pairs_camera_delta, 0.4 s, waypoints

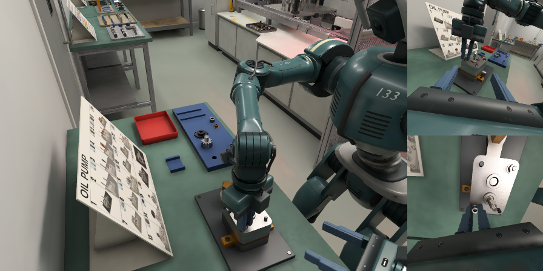R 93 196 631, 2 82 57, 75 -39 53, 12. L 231 210 553, -74 -25 62, 66 -44 61, 75. Base. Camera 631, -2 -82 -57

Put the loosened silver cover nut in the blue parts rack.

R: position x=+0 y=+0 z=+1 rotation rx=-1.3 ry=-44.9 rz=-30.9 grip=-7 | L: position x=-1 y=+0 z=+1 rotation rx=+0.2 ry=-0.2 rz=-0.3 | base forward=+0 left=+0 turn_left=+0.0
